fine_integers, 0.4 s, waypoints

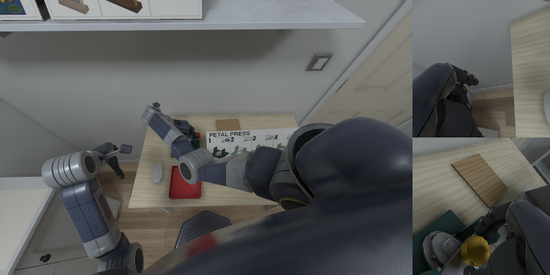R 559 -129 124, 0 0 -100, -12 -99 0, 47, tips 15 16 124, 24 78 125, 7 77 125, -10 40 66, -22 39 60. L 442 156 281, 0 0 -100, -100 0 0, 72, tips 15 12 123, 16 -106 124, 6 -43 74, -10 -40 66, -21 -39 60. Base. Head -27 57. Camera 96 -32 787, 49 -25 -84, -46 -89 0
55936,-12931,12430,31334,-1908,-50,4658,1536,1611,12431,2376,7791,12499,672,7748,12494,-1000,4043,6617,-2152,3868,5962,44174,15639,28091,22205,-22207,-22,7179,1511,1230,12299,1556,-10551,12380,612,-4348,7412,-1016,-4003,6638,-2143,-3880,5958,0,0,0,-4725,9886

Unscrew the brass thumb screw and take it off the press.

56014,-12904,12384,31119,4277,-56,2073,1575,3390,12185,2338,6801,12518,573,6821,12367,-1000,4043,6417,-2102,3918,5812,44254,15664,28069,22210,-22211,-16,7179,1501,1199,12308,1573,-10567,12421,611,-4347,7402,-1022,-4017,6624,-2119,-3876,5945,-6,0,-1,-4722,9882
